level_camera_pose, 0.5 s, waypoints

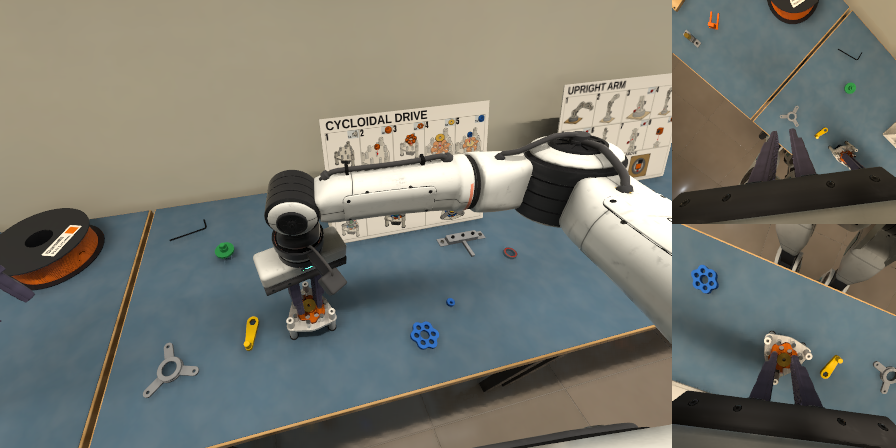R -52 490 243, 0 100 1, -90 0 -44, 25. L -346 268 133, 0 100 0, 44 0 90, 21. Base. Head -9 48. Camera 573, 0 74 67, 100 0 0
R487623311500600501410500456025 L413567283500600500544500590021 B500500500 E500500

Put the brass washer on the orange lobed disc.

R487624311500600500410500456000 L413567283500600500545500589021 E499500
